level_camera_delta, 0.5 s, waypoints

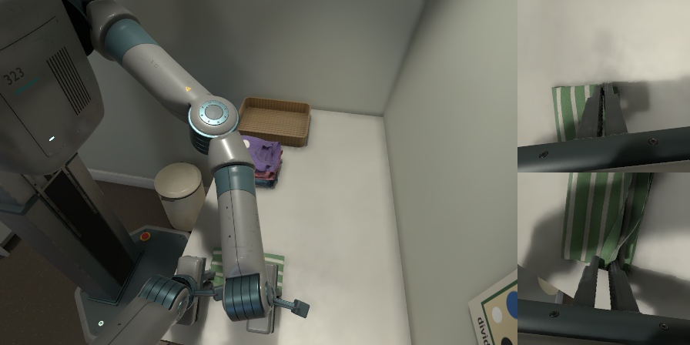R -134 748 310, 14 86 50, -11 51 -85, 16. L 36 745 264, 23 92 32, -10 35 -93, 5. Base. Camera 772, -1 74 67, 100 1 0

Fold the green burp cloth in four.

R499493494495500502514 L498493498495501502524 B500500499
